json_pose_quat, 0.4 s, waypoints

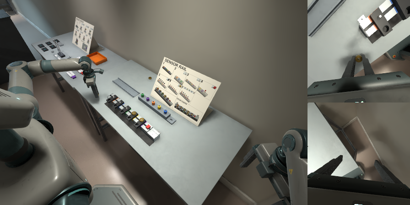R 525 -497 245, 0 0 -100, -65 -76 0, 128. L 462 515 43, 0 0 -100, -53 -85 0, 26. Base. Camera 174 -387 814, 48 51 -71, 71 -70 -1
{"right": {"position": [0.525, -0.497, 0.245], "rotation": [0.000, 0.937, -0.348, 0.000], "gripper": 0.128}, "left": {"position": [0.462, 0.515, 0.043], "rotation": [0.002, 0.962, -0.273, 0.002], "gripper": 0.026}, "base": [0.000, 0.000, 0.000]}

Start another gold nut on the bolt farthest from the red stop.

{"right": {"position": [0.525, -0.498, 0.245]}, "left": {"position": [0.484, 0.473, 0.080], "rotation": [0.001, 0.995, 0.097, -0.001], "gripper": 0.000}}
